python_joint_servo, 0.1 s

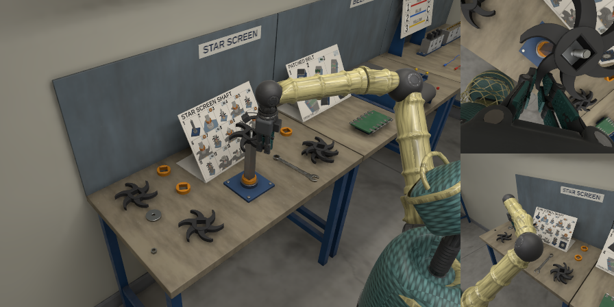R joints 153 40 49 102 126 92 38, 658 -248 248, 7 -14 -99, 10 -98 14, 15. Torso joints 330. Base. Camera 212 806 1062, 39 -70 -60, -87 -49 0
arm.servo_j([2.669, 0.696, 0.856, 1.782, 2.195, 1.606, 0.671])
arm.gripper.move(0.015)
torso.move(0.330)
base.move(0.000, 0.000, 0.000)

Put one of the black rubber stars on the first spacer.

arm.servo_j([2.661, 0.708, 0.855, 1.773, 2.203, 1.606, 0.659])
arm.gripper.move(0.000)
